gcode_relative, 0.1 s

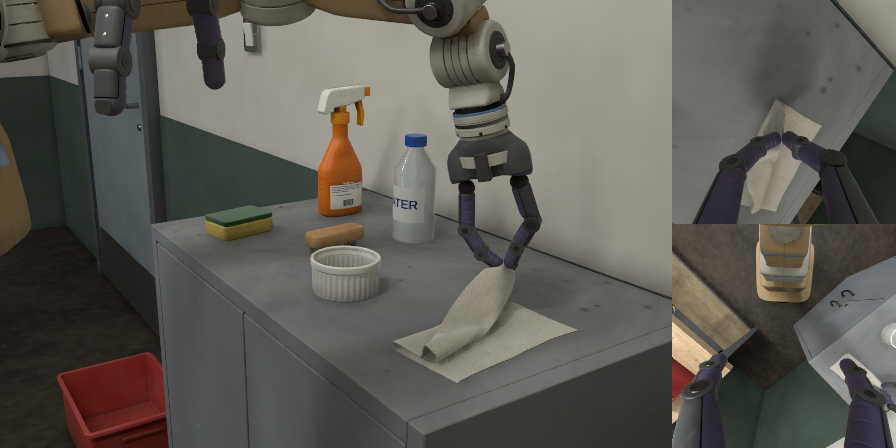R 346 13 307, 0 0 -100, 0 100 0, 126, tips 0 -74 146, 0 74 147. L 569 392 74, 22 5 -97, 97 -16 21, 0, tips 0 6 147, 0 -11 148. Camera 561 -423 349, -22 93 -28, 97 23 0

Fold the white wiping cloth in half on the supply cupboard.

T2 G91 G1 X7.4 Y-3.0 Z-0.7 A0.0 B-1.2 C1.3 S0.6
